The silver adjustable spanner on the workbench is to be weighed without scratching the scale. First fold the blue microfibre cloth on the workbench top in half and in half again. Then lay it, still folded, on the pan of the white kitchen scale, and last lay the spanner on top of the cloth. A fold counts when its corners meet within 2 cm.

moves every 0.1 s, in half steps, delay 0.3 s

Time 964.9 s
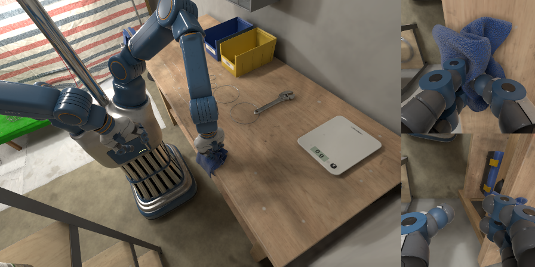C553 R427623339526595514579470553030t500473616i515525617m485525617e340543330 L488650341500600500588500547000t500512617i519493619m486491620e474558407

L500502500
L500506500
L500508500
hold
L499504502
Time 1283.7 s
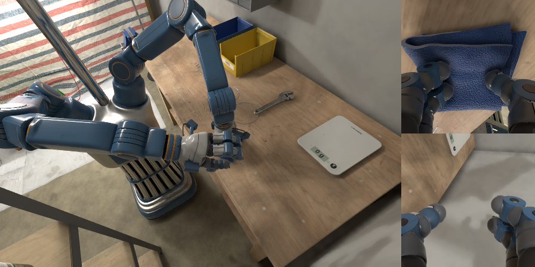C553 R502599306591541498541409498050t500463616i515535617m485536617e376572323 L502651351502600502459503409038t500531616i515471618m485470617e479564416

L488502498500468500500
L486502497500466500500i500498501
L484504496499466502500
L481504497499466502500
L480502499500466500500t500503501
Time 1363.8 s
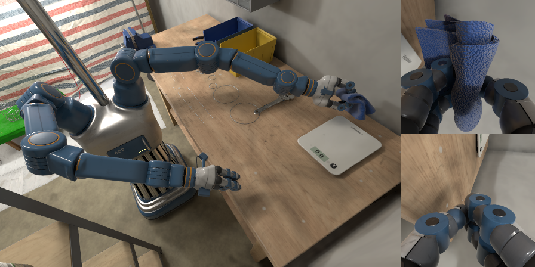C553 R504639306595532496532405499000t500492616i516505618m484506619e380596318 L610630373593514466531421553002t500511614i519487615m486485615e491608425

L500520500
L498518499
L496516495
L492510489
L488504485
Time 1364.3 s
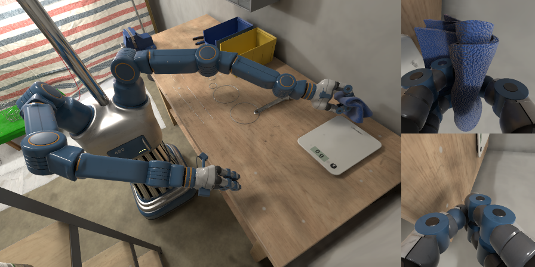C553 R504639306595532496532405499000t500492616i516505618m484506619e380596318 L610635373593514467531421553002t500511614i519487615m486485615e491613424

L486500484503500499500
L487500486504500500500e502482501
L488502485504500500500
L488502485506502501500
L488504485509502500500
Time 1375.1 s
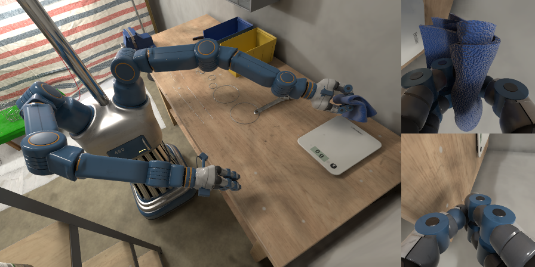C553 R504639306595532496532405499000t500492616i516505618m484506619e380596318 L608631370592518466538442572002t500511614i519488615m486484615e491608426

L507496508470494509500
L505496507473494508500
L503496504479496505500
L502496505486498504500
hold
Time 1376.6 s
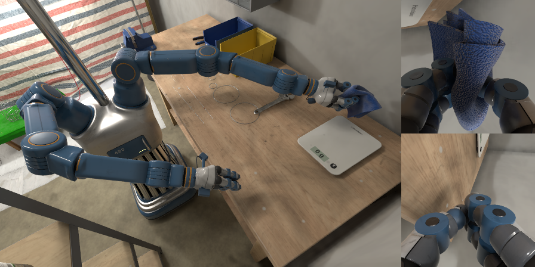C553 R504639306595532496532405499000t500492616i516505618m484506619e380596318 L610629372593517467536478591002t500511614i520488614m486484615e491613426

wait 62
L500498500492500503500
L499498497486498506500
L497498496479496509500
L497498496472496510500e499520497
L497498496469496511500
L499500497468494513500
L498496495468494513500e497518492
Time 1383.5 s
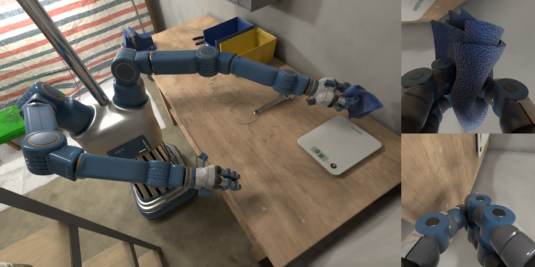C553 R504639306595532496532405499000t500492616i516505618m484506619e380596318 L609629371593517467535491593002t500511614i520488614m486484615e491615426

L498496495467494512500t500491494
L498498495467494512500
L498498495468494513500
L498498495471496512500e496512491
L497498496472496510500
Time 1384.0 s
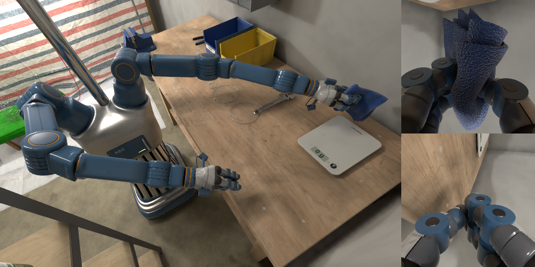C553 R504639306595532496532405499000t500492616i516505618m484506619e380596318 L609629370592518466529524593002t500510614i520488614m486484616e490619424

L497498496477496508500
L498498499486498506500e498510495
hold
L500500500
hold
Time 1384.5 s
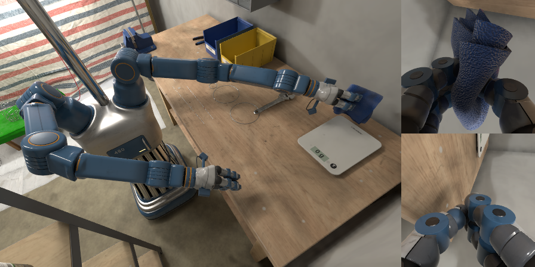C553 R504639306595532496532405499000t500492616i516505618m484506619e380596318 L609628369592519465522548585001t500510614i520488614m486484616e490622423

hold
hold
hold
hold
hold
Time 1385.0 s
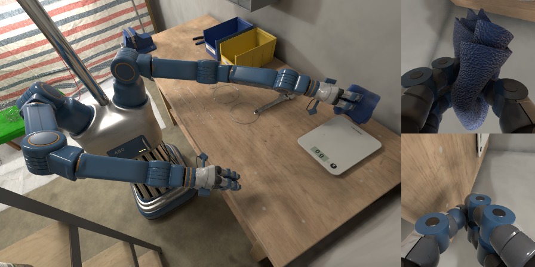C553 R504639306595532496532405499000t500492616i516505618m484506619e380596318 L609628369592519465522549584001t500510614i520488614m486484616e490622422

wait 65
L499500502504500497500
L499502502512502495500
L501504503519502494500
L500502504523504492500
L499504502526504489500
L501506503529504488500
L499506502529504488500
L498506504529504488500
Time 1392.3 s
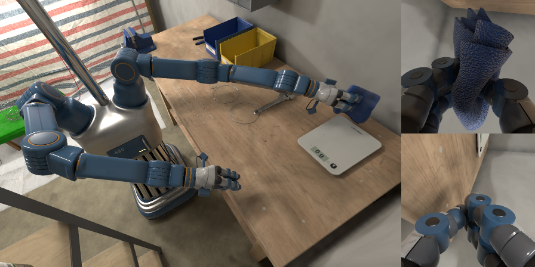C553 R504639306595532496532405499000t500492616i516505618m484506619e380596318 L609629369592518466527534590001t500510614i520488614m486484616e490622423

L500504504526504489500
L501502503521504491500
L500502500517502493500
L500502500512502495500
hold
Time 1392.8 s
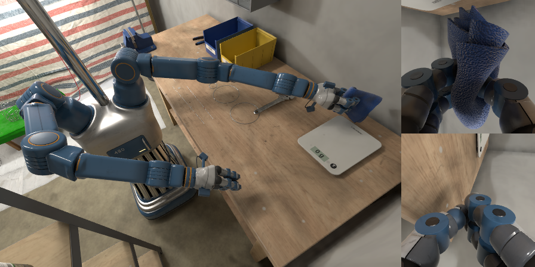C553 R504639306595532496532405499000t500492616i516505618m484506619e380596318 L609631370593517467533507594002t500510614i519488614m485484616e490621424

L499500502503500499500
hold
hold
hold
hold
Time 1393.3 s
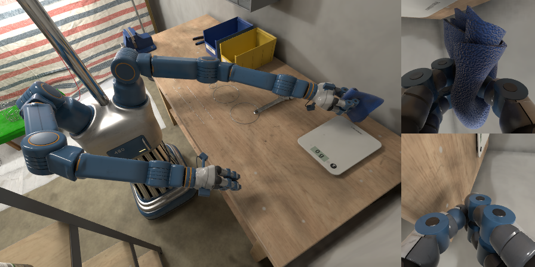C553 R504639306595532496532405499000t500492616i516505618m484506619e380596318 L609632370593517467534498594002t500510614i519488614m485484615e490621424

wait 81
L500506504
L501516507
L501518507
L498514499
L491508491503500499500
L488504485504502497500
L488502485505502498500
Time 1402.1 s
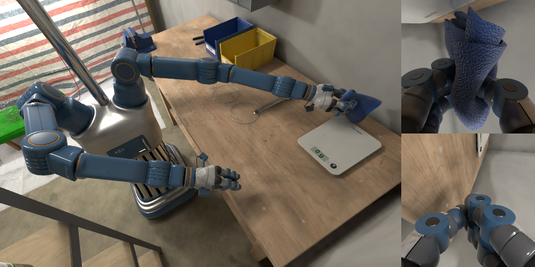C553 R504639306595532496532405499000t500492616i516505618m484506619e380596318 L609635371593517467534498594002t500510614i519488614m485484615e490623424

L488502485507502499500
L487502486510502498500
L489504487513502498500
L490506488517504498500
L490506485520506497500
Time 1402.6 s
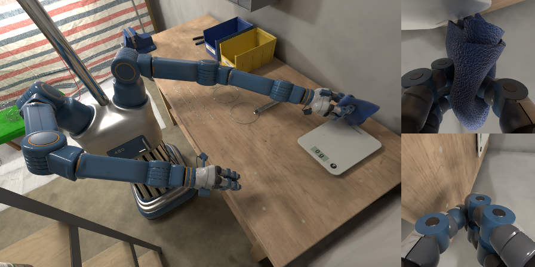C553 R504639306595532496532405499000t500492616i516505618m484506619e380596318 L606636366593518466535493593002t500510614i519488615m484484615e489625425

L490506485522506496500
L490508485524504497500
L490506488520504497500
L493504492514504499500
hold
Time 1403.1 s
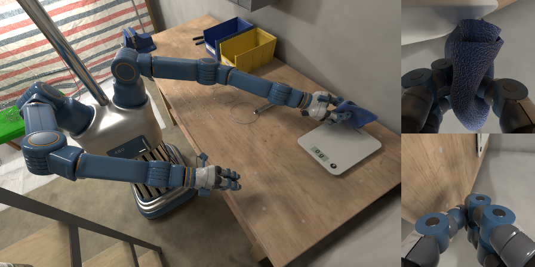C553 R504639306595532496532405499000t500492616i516505618m484506619e380596318 L603638363592521466539475589002t500510614i519487615m484485615e490623425

hold
L500500500500500500500
hold
hold
hold
hold
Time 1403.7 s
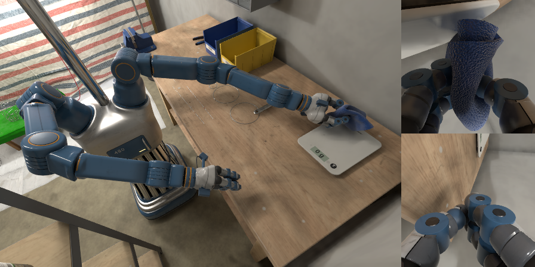C553 R504639306595532496532405499000t500492616i516505618m484506619e380596318 L602639361591523466540467585002t500510614i519487615m484485615e490622424

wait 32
L497498501501500498500
L496498498508502497500
L496500495515504497500
L496502491522506496500
L494502490528508494500
L492502489531510493500
L490502488531510493500i497506497
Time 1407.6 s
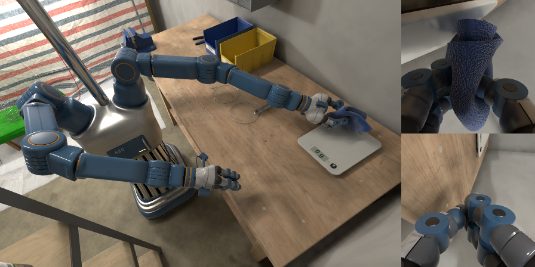C553 R504639306595532496532405499000t500492616i516505618m484506619e380596318 L602640360591524466541457580002t500510614i518487615m484485615e490621424

L491502486533510493500
L491504486533510493500
L490502488534510495500
L490504488533512497500
L490504488532512499500
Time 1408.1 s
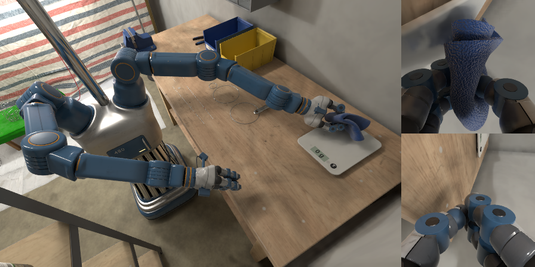C553 R504639306595532496532405499000t500492616i516505618m484506619e380596318 L599641356590529466544433559002t500510614i518487615m483485615e491615423

L490504488532512499500
L492504489532514499500
L492504489532514499500
L490504488532514499500
L490504488533514502500
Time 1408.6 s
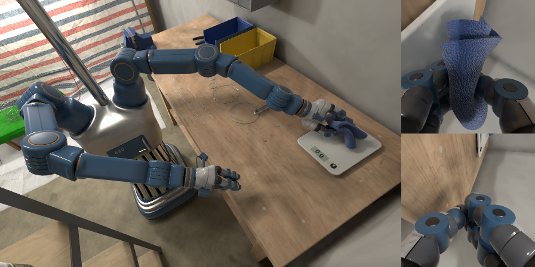C553 R504639306595532496532405499000t500492616i516505618m484506619e380596318 L597642353586538466548418530002t500510614i517486615m483485615e491608420

L492506489532514503500
L491506486532516503500
L490506488529516504500
L491506491525514504500
L493504492519510503500
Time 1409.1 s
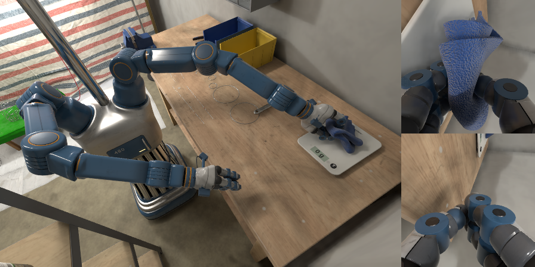C553 R504639306595532496532405499000t500492616i516505618m484506619e380596318 L595644350581549467551414497002t500510614i517486616m482486615e491603414

L496502495513508500500
L497502496509504500500
hold
hold
hold
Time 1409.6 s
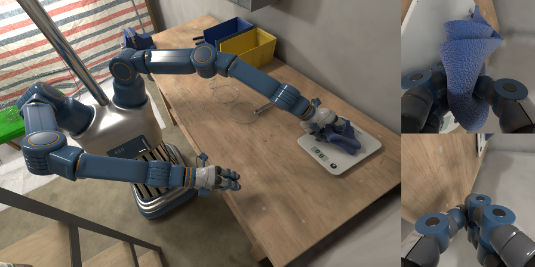C553 R504639306595532496532405499000t500492616i516505618m484506619e380596318 L594645348577556469552417479002t500510613i517486616m482486615e490603410

hold
L501498503
L501498503
hold
hold
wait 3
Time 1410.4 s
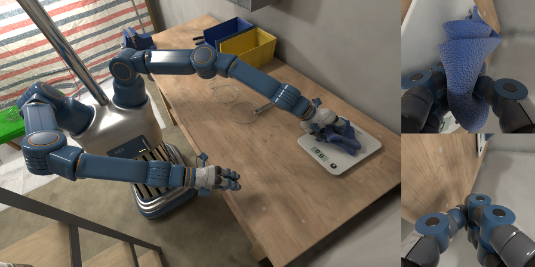C553 R504639306595532496532405499000t500492616i516505618m484506619e380596318 L594645348577556469552417479002t500510613i517486616m482486615e490603409

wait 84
L494500503498498504500
L489502503498496508500
L486502504497496510500
L483500502496496512500
L484502505497494514500
L484502505498494512500
L486502504499496511500i498508496
L489502503498496508500
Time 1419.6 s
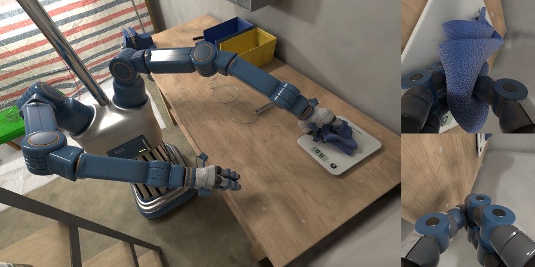C553 R504639306595532496532405499000t500492616i516505618m484506619e380596318 L591646349573561470559421483002t500510613i517486616m482485615e490601411

L494500503497498505500
hold
hold
hold
hold
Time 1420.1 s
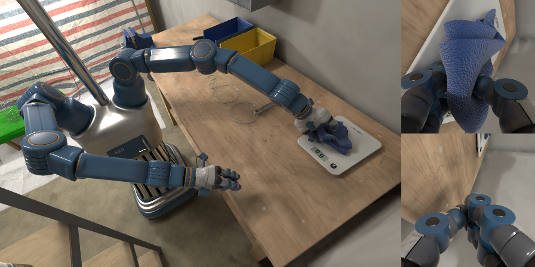C553 R504639306595532496532405499000t500492616i516505618m484506619e380596318 L588646349569566472566426487002t500510613i517486616m482485615e490600412

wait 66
Lt500505503
Lt500506500
Lt500507501
Lt500507500
Lt500509502
Lt500510502
Lt500510502
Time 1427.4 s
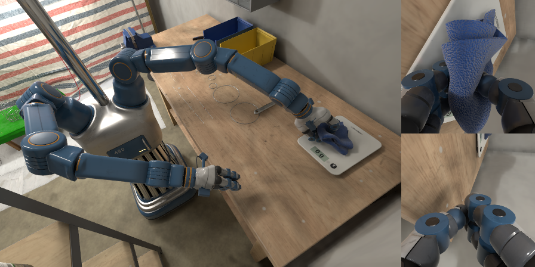C553 R504639306595532496532405499000t500492616i516505618m484506619e380596318 L588646349569566472566426487005t500517614i517489615m483488614e490600412

Lt500511501m501502499
Lt500511501
Lt500511501
Lt500511500
Lt500511500
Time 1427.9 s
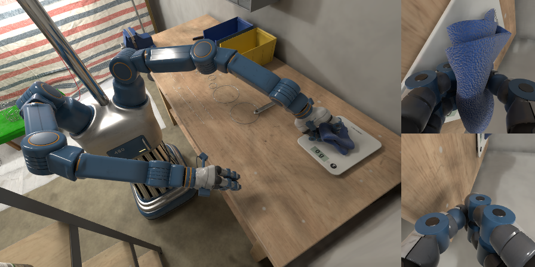C553 R504639306595532496532405499000t500492616i516505618m484506619e380596318 L588646349569566472566426487016t500531617i515493612m484491612e490600412

Lt500511499
Lt500511499
hold
hold
hold
